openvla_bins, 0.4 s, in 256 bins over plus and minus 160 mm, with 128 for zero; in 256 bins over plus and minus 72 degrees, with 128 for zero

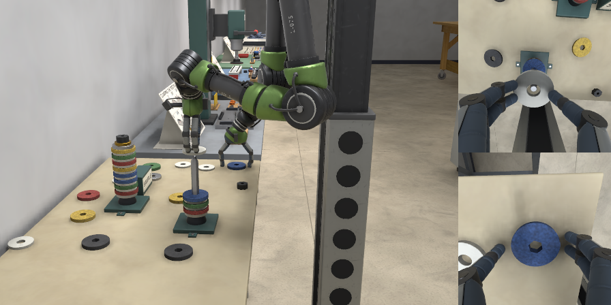R 29 43 1965, 1 96 29, 100 0 -3, 93, tips 0 -56 145, 12 54 147, -12 54 147. L -99 -24 1382, 2 96 29, 12 -29 95, 46, tips 0 30 145, 12 -34 146, -12 -34 147. Base. Camera 631, -1 -96 -29

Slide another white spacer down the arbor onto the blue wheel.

128 128 128 128 128 128 189 128 128 128 128 128 128 128 128 128 128 142 132 128 128 128 64 128 128 128 128 128 128 128 128 128 128 128 128
